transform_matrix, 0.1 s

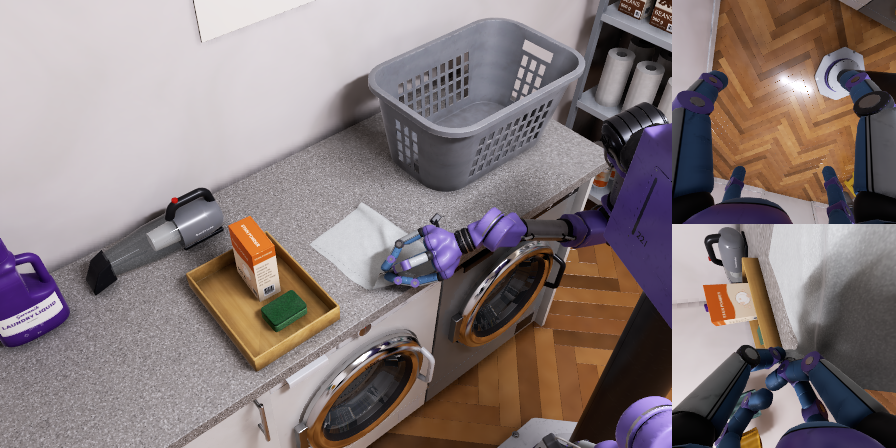R 555 -308 58, 90 -11 -42, -18 78 -60, 1, tips 0 -10 179, -19 0 147, 0 11 179, -34 0 132. L 444 406 257, 0 0 -100, 0 -100 0, 195, tips 0 110 179, 110 0 179, 0 -110 179, -110 0 179. Camera 886 667 1266, -14 -69 -71, -97 23 -3
right matrix: -0.393 -0.181 0.901 0.555 -0.618 0.778 -0.113 -0.308 -0.681 -0.601 -0.418 0.058; gripper: 0.001; thumb: 0.000 -0.010 0.179; index: -0.019 0.000 0.147; middle: 0.000 0.011 0.179; ring: -0.034 0.000 0.132
left matrix: 1.000 0.000 0.000 0.444 0.000 -1.000 -0.001 0.406 0.000 0.001 -1.000 0.257; gripper: 0.195; thumb: 0.000 0.110 0.179; index: 0.110 0.000 0.179; middle: 0.000 -0.110 0.179; ring: -0.110 0.000 0.179

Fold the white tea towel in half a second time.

right matrix: -0.374 -0.097 0.922 0.555 -0.543 0.829 -0.133 -0.320 -0.751 -0.551 -0.363 0.064; gripper: 0.000; thumb: 0.000 -0.010 0.178; middle: 0.000 0.010 0.178; ring: -0.034 0.000 0.133
left matrix: 1.000 0.000 0.000 0.444 0.000 -1.000 0.000 0.406 0.000 0.000 -1.000 0.257
